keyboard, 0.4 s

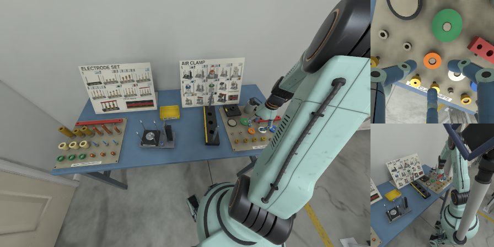R 401 570 403, 0 100 -1, 100 0 8, 54, tips 0 -35 147, 30 18 147, -31 18 147. Base. Head -24 54. Camera 1520, 0 81 58, 100 0 0

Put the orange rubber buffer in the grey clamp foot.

> d1 f27 s1
